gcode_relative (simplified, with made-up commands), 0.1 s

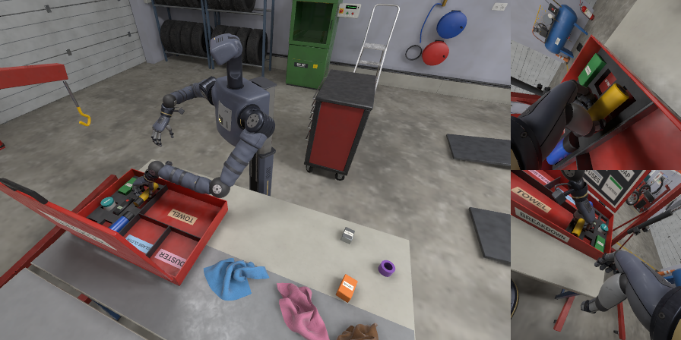R 365 -280 183, 0 0 -100, 92 39 0, 79, tips 15 -1 124, 21 94 126, 4 94 125, -13 95 122, -27 93 108. L 578 -71 49, 21 12 -97, -49 87 0, 28, tips 15 -24 124, 20 -66 125, 4 -68 125, -13 -65 121, -28 -65 110. Base. Camera 607 938 982, -43 -60 -67, -82 58 1

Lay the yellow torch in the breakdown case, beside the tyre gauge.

T1 G91 G1 X0.0 Y0.0 Z0.0 A0.0 B0.0 C0.0 S79.6
T2 G91 G1 X0.1 Y0.4 Z-2.1 A0.0 B0.0 C0.0 S13.3
